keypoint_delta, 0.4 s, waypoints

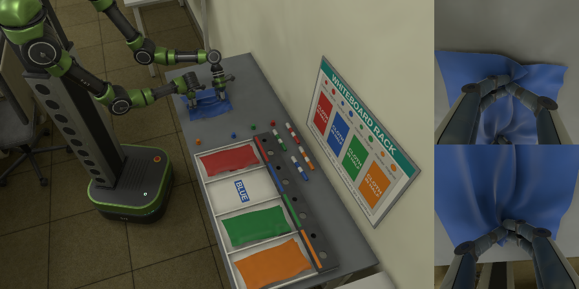R -202 1218 1228, 0 100 -2, 31 -1 -95, 0, tips 0 -8 142, 12 3 144, -12 4 143. L -48 1218 1276, -1 100 2, 31 2 -95, 0, tips 0 7 142, 12 -3 144, -12 -4 144. Base. Camera 1227, -4 78 62, 100 6 0

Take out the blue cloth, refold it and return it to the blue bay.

R499478500t500518489i500484492m500486493 L497479501503501501503501501t500481490i500515492m500514492 B500500500
